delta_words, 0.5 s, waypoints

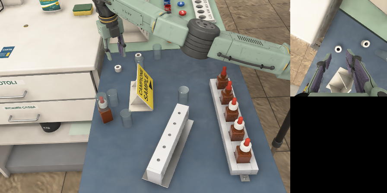R -166 626 865, 1 100 0, 87 -1 50, 42. Base. Camera 715, -6 71 70, 100 8 0

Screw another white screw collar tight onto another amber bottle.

R down 64 away 2 ccw 5
